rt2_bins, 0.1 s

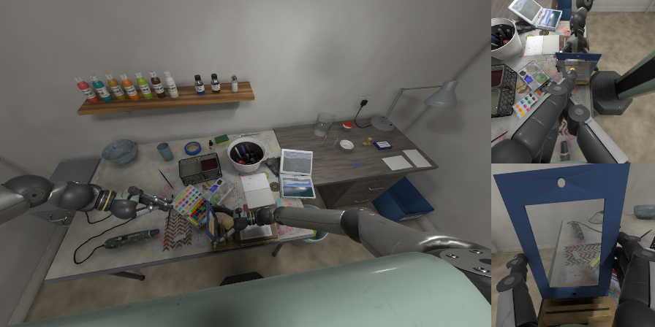R 403 85 140, 3 100 -7, 100 -3 0, 126, tips 0 -79 143, 23 68 147, 0 68 146, -23 68 147. L 411 235 324, 1 -74 -68, -100 4 -6, 0, tips 0 -22 143, 23 -3 154, 0 -32 158, -23 -10 156. Base. Head -9 52. Camera 129 -9 887, 61 -9 -78, -15 -99 0

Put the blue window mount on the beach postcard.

0 128 127 132 128 128 128 23 128 128 128 128 128 128 128 128 128 128 128 128 128 128 128 128 128 128 255 128 128 128 128 128 128 128 128 128 128 128 128 128 128 128 128 128
